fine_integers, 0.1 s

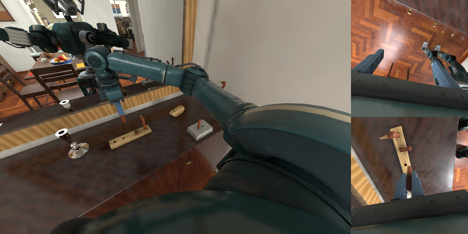R 538 -128 211, 1 1 -100, -99 13 -1, 11. L 288 500 277, 0 0 -100, 0 -100 0, 110. Base. Head -41 42. Camera 93 -54 525, 56 -48 -67, -65 -76 0
53756,-12830,21086,-20644,23540,6,1071,28839,49970,27666,31414,2,9,11000,0,0,0,-7090,7329

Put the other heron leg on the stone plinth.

51086,-17645,21086,-20681,23600,101,0,28823,49966,27687,31423,4,14,11000,0,0,0,-7078,7326
